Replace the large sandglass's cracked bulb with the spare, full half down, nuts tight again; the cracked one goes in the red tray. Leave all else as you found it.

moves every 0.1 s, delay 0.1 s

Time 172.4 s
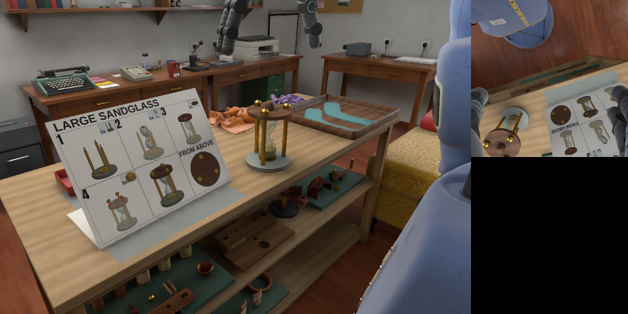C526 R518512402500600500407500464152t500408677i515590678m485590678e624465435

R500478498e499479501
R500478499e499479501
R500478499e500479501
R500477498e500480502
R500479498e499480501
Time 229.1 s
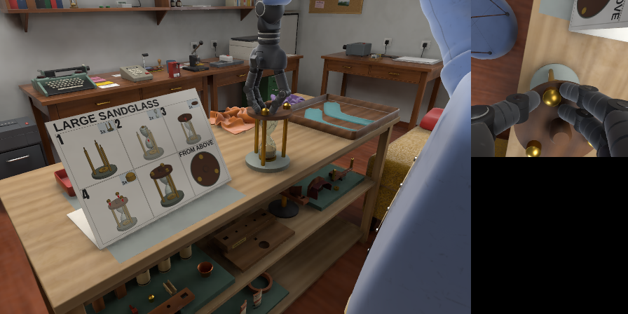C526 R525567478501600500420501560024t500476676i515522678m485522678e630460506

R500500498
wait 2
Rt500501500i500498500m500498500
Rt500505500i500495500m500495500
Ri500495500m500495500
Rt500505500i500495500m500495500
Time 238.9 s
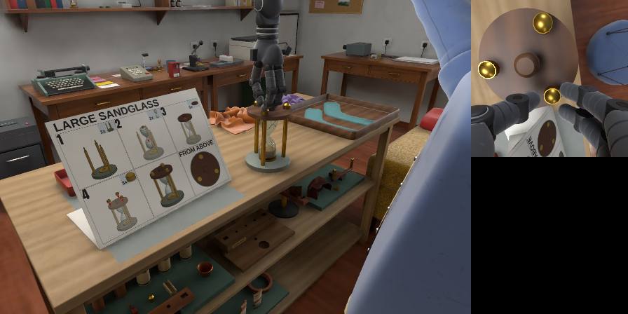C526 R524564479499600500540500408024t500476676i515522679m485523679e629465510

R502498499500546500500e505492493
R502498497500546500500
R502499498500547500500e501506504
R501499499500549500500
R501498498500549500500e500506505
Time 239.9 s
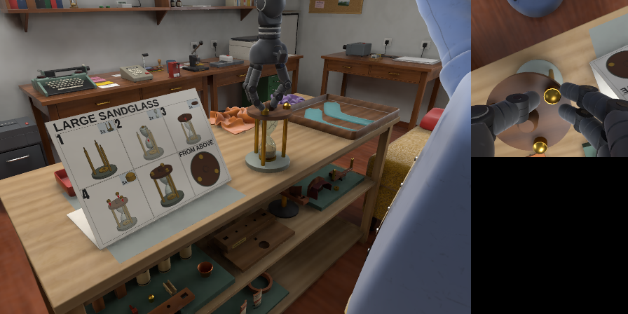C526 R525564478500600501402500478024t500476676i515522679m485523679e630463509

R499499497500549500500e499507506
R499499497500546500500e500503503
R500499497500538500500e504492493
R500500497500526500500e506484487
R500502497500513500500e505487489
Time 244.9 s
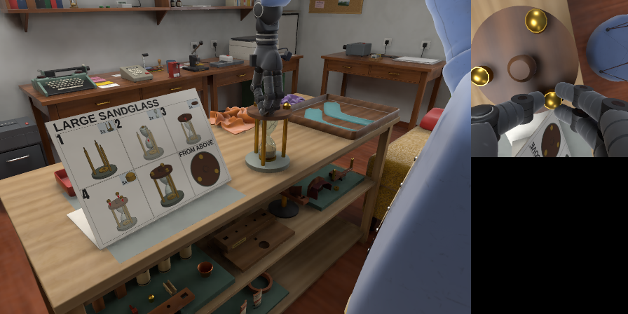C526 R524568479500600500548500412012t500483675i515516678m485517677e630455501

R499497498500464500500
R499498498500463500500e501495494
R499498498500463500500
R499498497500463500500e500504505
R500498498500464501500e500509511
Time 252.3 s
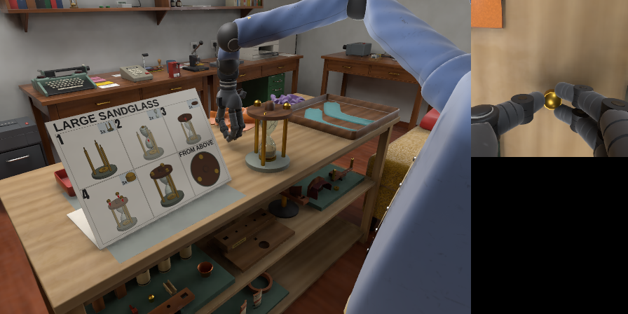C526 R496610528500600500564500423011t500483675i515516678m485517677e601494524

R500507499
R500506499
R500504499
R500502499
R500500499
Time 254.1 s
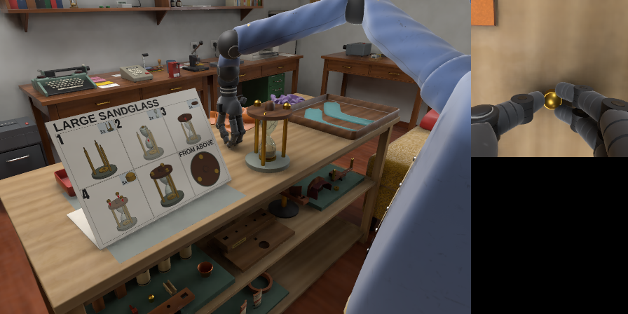C526 R496616528500600500564500423013t500482676i515517678m485518678e601498526

Rt500497500i500504500m500504500
Rt500496500i500507500m500505500
Rt500496500
Rt500497500m500503500
hold
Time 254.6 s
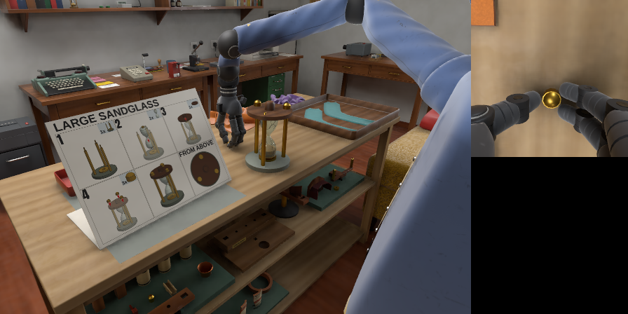C526 R496615528500600500564500423024t500476676i515523678m485523678e601498526

Rt500499501
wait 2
R500493498
R501486498
R501477499e502488495
R500470500501503500500
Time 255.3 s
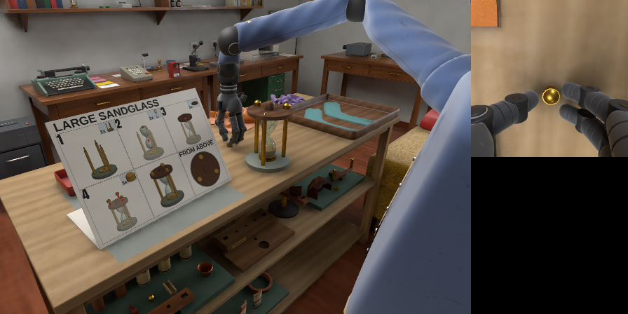C526 R496612528500600500564500423028t500475677i515524678m485524678e601496525

R499462499500512500500
R499459499500522500500e502485493
R501462499500529500500t500499500e501478488
R501465498500534499500e500478487
R502469497500535499500e499478486
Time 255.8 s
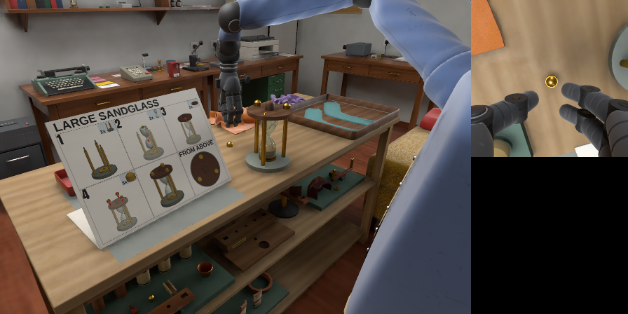C526 R496593528499600500534500406028t500474677i515524678m485524678e604486521

R502471497500536500500e501483489
R502470497500536500500e502483489
R503469497500536500500e501482488
R504465495500535500500e502477484
R506462492500535500500e505476483
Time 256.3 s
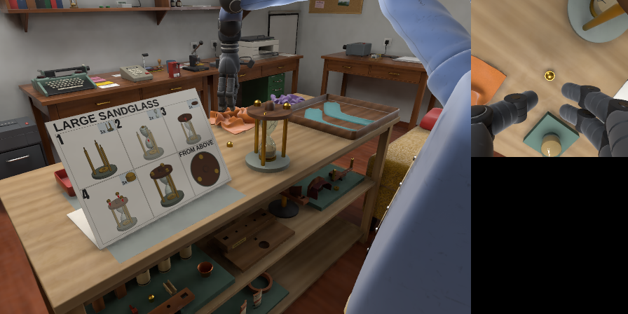C526 R497577527499600500468500405028t500474677i515524678m485524678e606475514

R509460490500536499500e507475481
R511460487500536499500e508476482
R512466485500535500500e510478483
R513474485500535500500e512483487
R516485482499536499500e514491495
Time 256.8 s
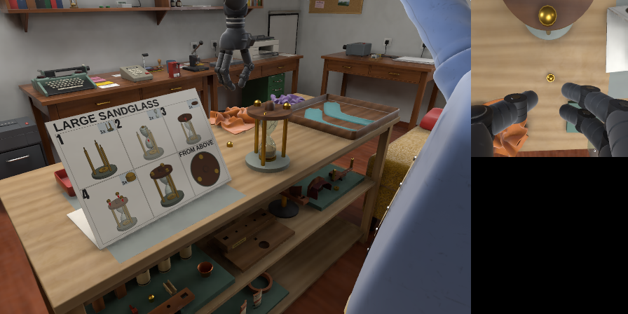C526 R503558521500600501416500445028t500474677i515524678m485524678e612461504

R518493479499536500500e517492496
R523497476500536500500e523495499
R526497473500535500500
R526497473499532500500
R523499477499528500500e521500502
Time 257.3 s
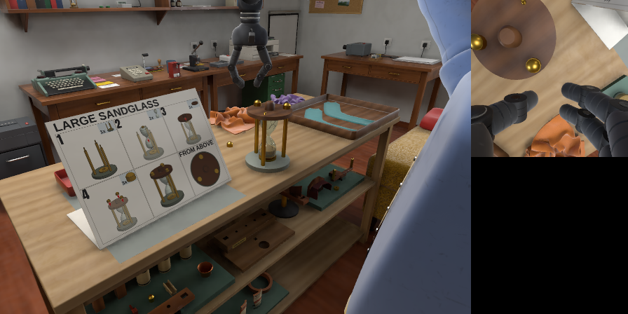C526 R514555510500600501400499508028t500474677i515524678m485524678e624457502

R517504481499521499500e514493494
R511508484499515499500
R506511490500510500500
R503511495500506500500
hold
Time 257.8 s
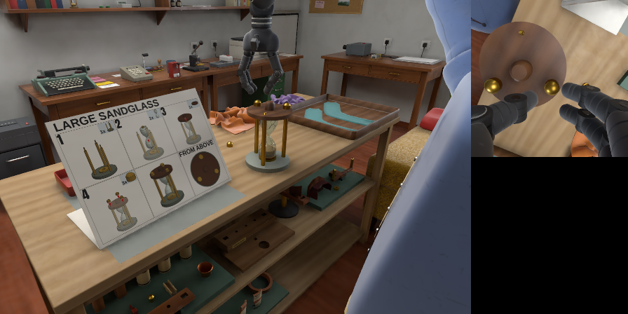C526 R521559502500600501408500539028t500474677i515524678m485524678e632457503

hold
R500498498
Re500499500
hold
hold
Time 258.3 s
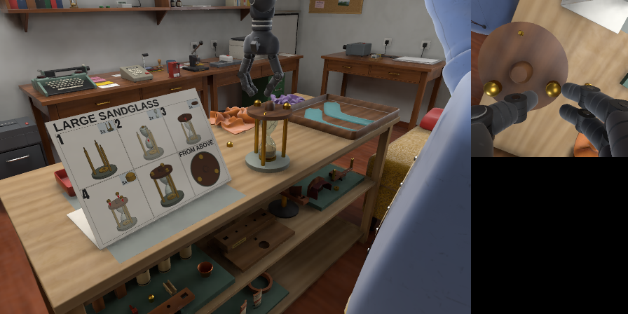C526 R521560502500600500408500540028t500474677i515524678m485524678e632457503

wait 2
R500500498t500503499i500498499m500499500
R500502498500501500500t500506498i500496499m500497499
R499505498500502500500t500502499i500499500m500499500
R498507498500503500500t500504499i500497499m500497499
R499508497500503500500t500498501i500501501m500500501
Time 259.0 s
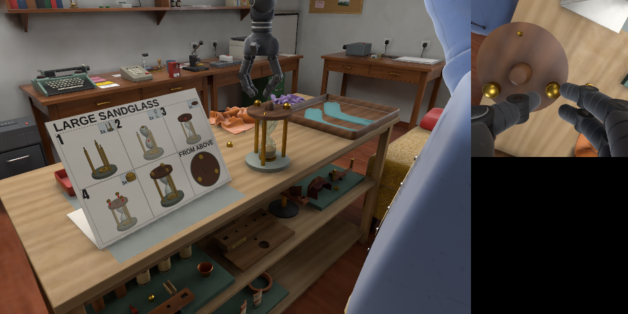C526 R521562502500600500409500541022t500478676i515522677m485523677e631458504

R500508497500503500500
R500508498500503500500m500501501
R499508498500503500500
R499506498500503500500
R500503498
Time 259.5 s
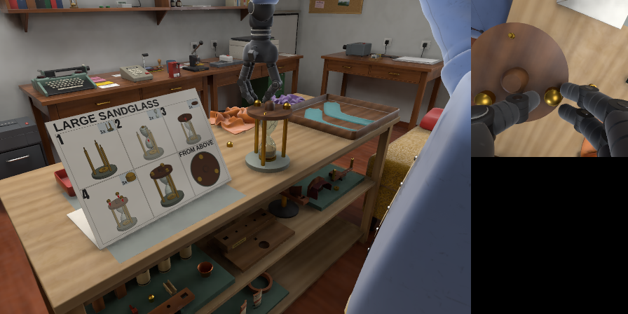C526 R521567501500600500411500546025t500476676i515523678m485523678e630461507

hold
R500499498
hold
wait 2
Rt500504500i500495500m500495500
Ri500494500
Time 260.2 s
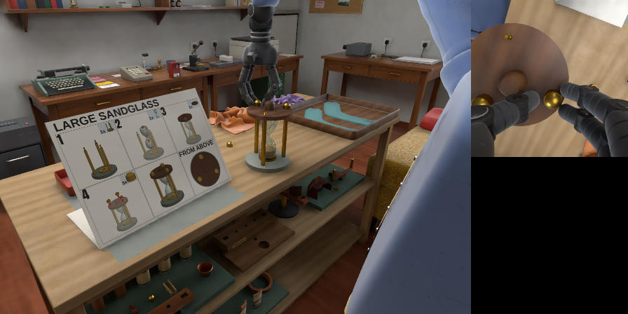C526 R521568501500600500412500547025t500476676i515523678m485523678e630461507

Rt500505500i500494500m500495500
Rt500505500i500494499m500500499
Rt500504500i500499499m500500499
Rt500505500
Rt500504499i500495499m500495499
Rt500512495i500487496m500488496
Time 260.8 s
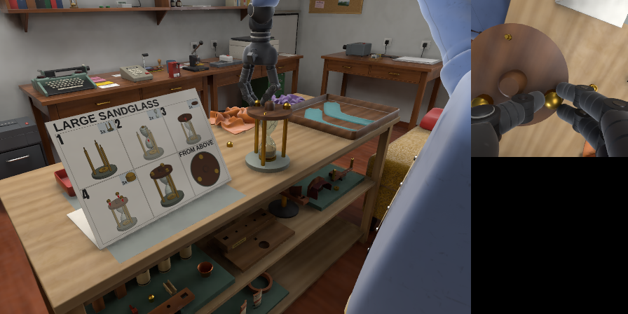C526 R521568501500600500412500547014t500483677i515518678m485521678e630461507

Rt500515493i500484495m500484495
Ri500485494m500486495
Rt500515493m500486495
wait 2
R500498498500497500500
R500498499500493500500e500498498
R500498499500490500500
R500498499501487500500
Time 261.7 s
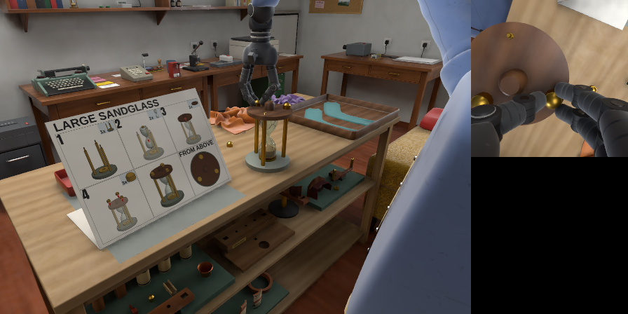C526 R521568501500600499410501543010t500485676i515516678m485518678e630461507

R500498499501484500500
R500498499500482500500
R500498499500479500500e501498497
R500498499500477501500
R500498499500474500500t500517492i500485494e501496496
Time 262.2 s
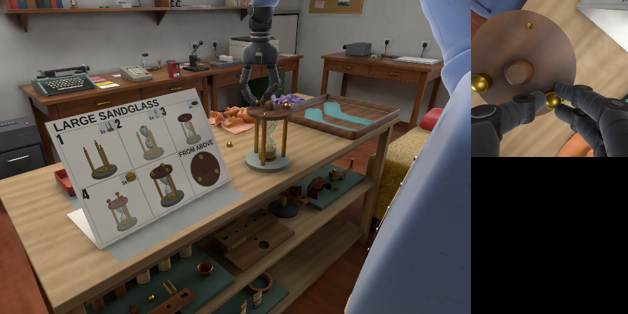C526 R521568502501600500401501514010t500484676i515516678m485518678e630459505

R500499500500471500500t500519491i500484494m500485495
R499499499500468500500t500521490i500482493m500483494
R500498499500466500500t500522489i500482492m500482493e500506506
R499499499500464500500
R499499499500463500500
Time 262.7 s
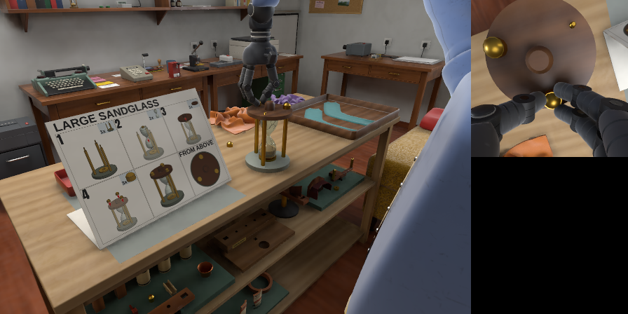C526 R521568502500600500409500459009t500485676i515514678m485517678e630458504

R499498498500464500500
R498498498500464500500
R498498498500463501500e500506506
R498498498500463501500
R498500498500464500500t500518492i500489496m500489496
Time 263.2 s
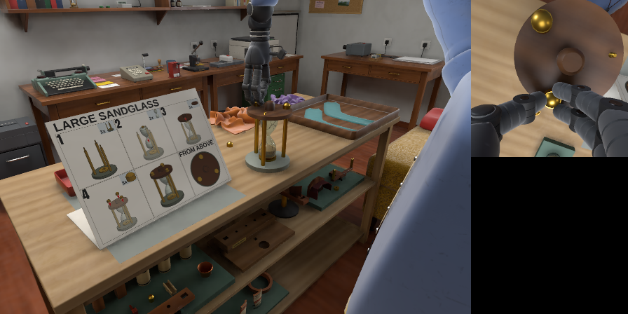C526 R521567502500600500455500411005t500485675i515512677m485514677e629457503

R498500498500464500500
R498500497500463500500e499504504
R498501497500463500500t500514494i500492497m500492497e499509509
R498501497500464500500t500511495i500495498m500496498
R498501496500464500500t500507497i500498499m500499499
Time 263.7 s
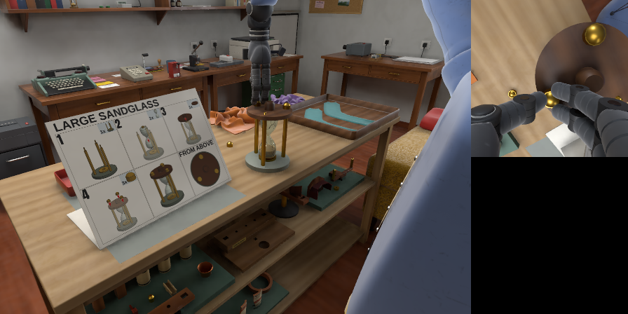C526 R520567503500600500521500402005t500485676i515511677m485514677e629458504

R499501496500464500500t500504498i500501500m500501500
R499501496500463501500t500504499e501503502
R499501496500463501500i500501501e501508507
R499501496500464500500
R499501495500464500500m500501501
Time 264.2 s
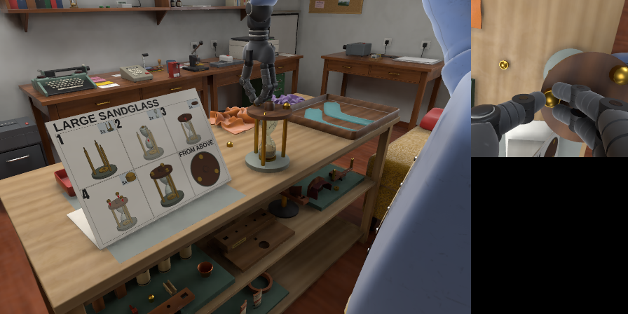C526 R520567503499600500578501437008t500484676i515512677m485515677e629458503

R500501495500464500500
R501501495500463500500e500504504
R501501495499463500500e500509508
R501502496499464499500m500498499
R501502496500464499500
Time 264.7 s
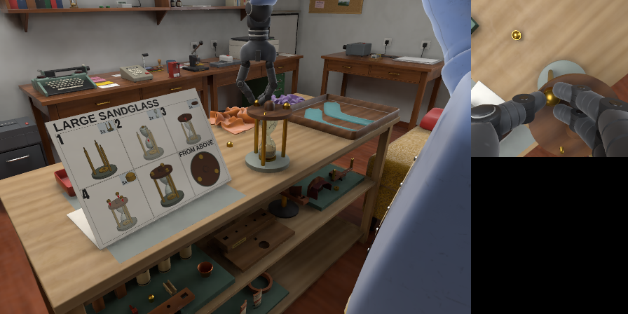C526 R519567502499600500600501500008t500484676i515514678m485516678e629457503

R501501495500464500500
R502501495499463500500e502509509
R502502496499463500500
R502503497499464500500t500502499i500495499
R502502497500464499500
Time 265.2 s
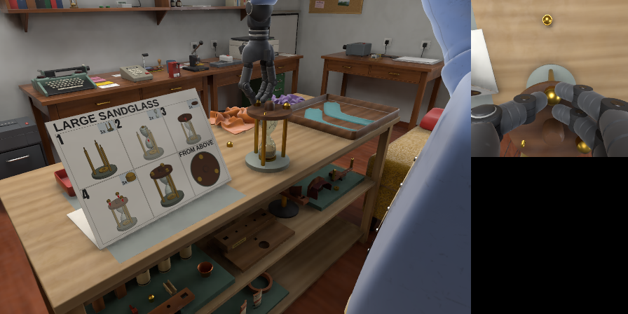C526 R519567501499600500577500563007t500486676i515516678m485515677e629458503

R502502497500464499500
R501502497500464500500e500509509
R502502498499463500500
R502502498499463499500i500494498
R502502497500465499500
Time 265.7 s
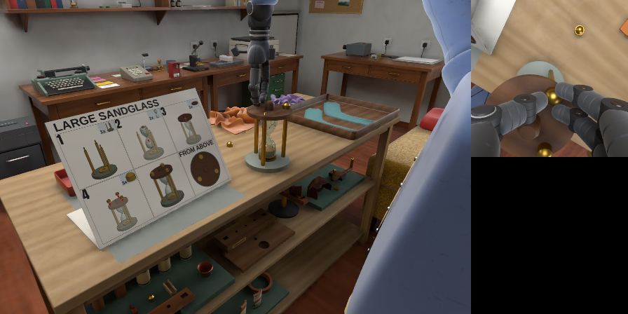C526 R520567501499600500521500598007t500486675i515516678m485514677e629458503

R502502498500471500500
R502502498500479500500
R501502498499489499500
hold
hold
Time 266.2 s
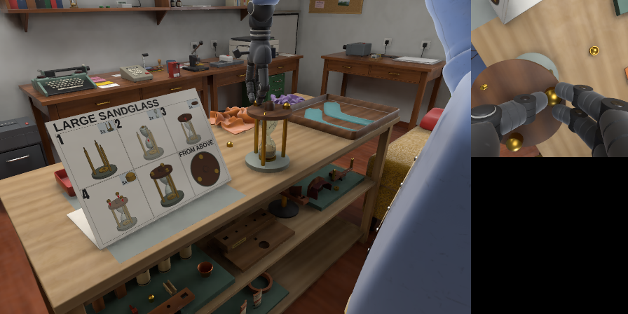C526 R520567501500600500475500597007t500486675i515516678m485515677e630456502

R501502498500500500500
hold
hold
Rt500499500i500498499m500501500
Rt500494501i500503500m500505501
Rt500490501i500506500m500508501
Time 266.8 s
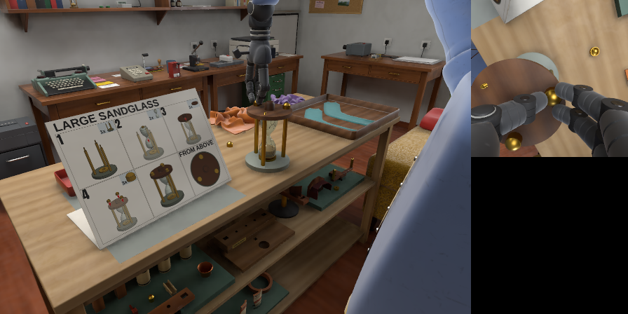C526 R520567501500600500474500597008t500486675i515516678m485515677e630456502

Rt500490501i500506500m500508501
Rt500494501i500506501m500506501
Rt500498500i500504500m500502500
Ri500501500
R500497498
R500494498i500499500
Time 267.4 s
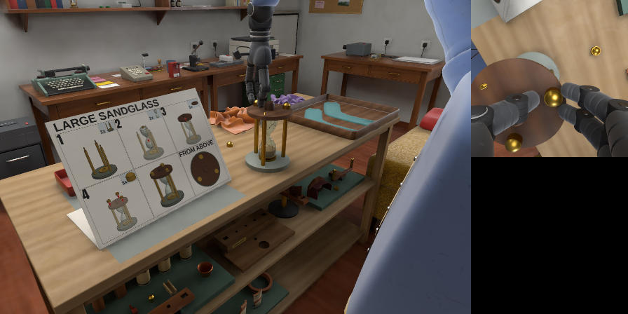C526 R520567501500600500474500597025t500476676i515524678m485523678e630456502

R500492498500502500500
R500492498500511500500
R499493498500522500500
R499496499500535500500e498506506
R498498499500545500500
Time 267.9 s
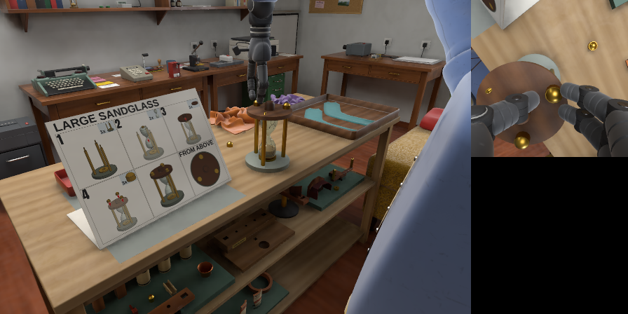C526 R520564501500600499491501600025t500476676i515523678m485523678e630456502

R498499499500549500500
R499499500500550499500e497510509
R499499500500550499500
R498498499501549500500
R499498499501550500500e499510509
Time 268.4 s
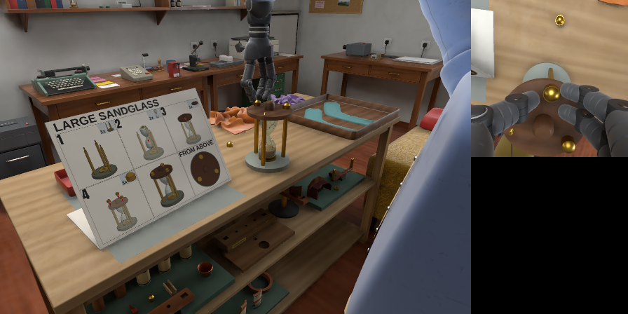C526 R519564501500600499571500570025t500476676i515523678m485523678e629460506

R500499499500550500500
R499498500500550500500
R499499500500550500500e498509508
R500499500500549500500
R501498499500549500500
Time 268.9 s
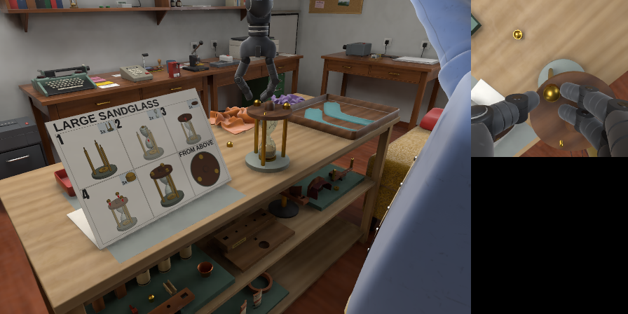C526 R519564502499600500599501484025t500476676i515523678m485523678e628465510

R501499500500549500500e499509507
R501500500500547499500
R501499499500546499500e500495496
R501499499500548500500e502494495
R501497499501549500500
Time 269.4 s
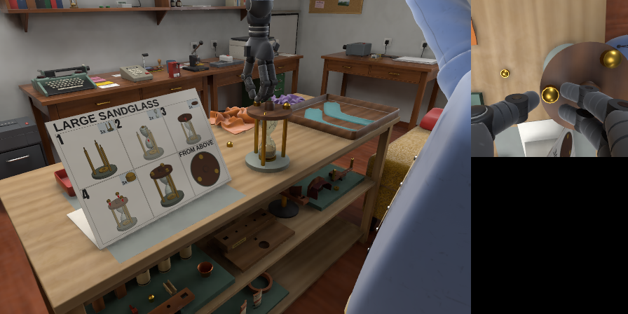C526 R520565503500600500550500413025t500476676i515523678m485523678e628467512

R502499499500549500500e501510507
R501500499500548500500
R501499498500547500500e502496497
R501498498500546500500e502492495
R501497497500546500500
